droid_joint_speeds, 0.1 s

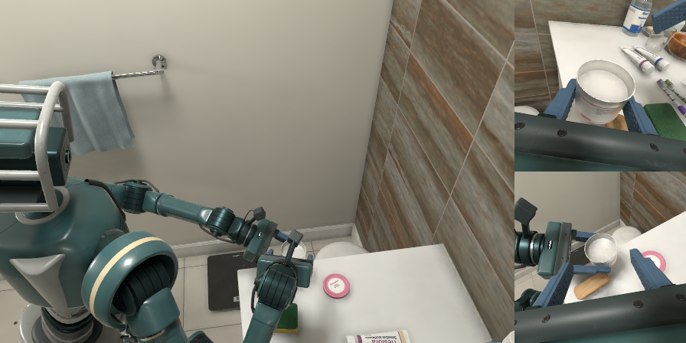R joints -20 41 53 137 -98 88 -15, 342 -368 167, 68 34 -65, 45 -89 0, 82. L joints 47 -15 -75 77 -154 33 17, 392 -344 80, 30 -88 -36, -95 -32 0, 62. Torso joints 355. Camera -91 -682 1002, 52 47 -71, 63 -78 -6

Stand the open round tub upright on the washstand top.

[0.03, -0.02, -0.38, -0.03, -0.28, -0.22, 0.00, 0.26, 0.00, 0.00, 0.00, -0.01, 0.01, -0.01, 0.00, 0.54, 0.000]
